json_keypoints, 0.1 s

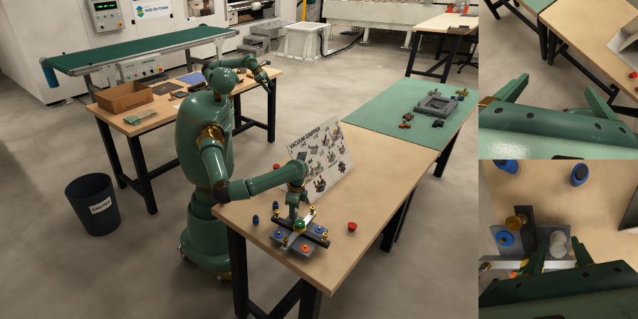R 461 -488 83, 1 -1 -100, 36 93 0, 50. L 369 436 277, 61 -10 -79, -17 -99 0, 110. Base. Camera 346 -1427 953, -9 83 -55, 100 8 -5
{"right": {"points": [459.9, -487.6, 203.4, 448.3, -520.9, 83.6, 473.5, -455.9, 83.3]}, "left": {"points": [296.2, 448.1, 371.9, 357.8, 371.5, 277.2, 380.2, 499.5, 277.4]}, "base": [0.0, 0.0, 0.000]}

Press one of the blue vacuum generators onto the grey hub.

{"right": {"points": [458.1, -488.3, 210.5, 448.5, -521.3, 90.3, 471.9, -455.7, 90.6]}, "base": [0.2, 0.0, 0.000]}
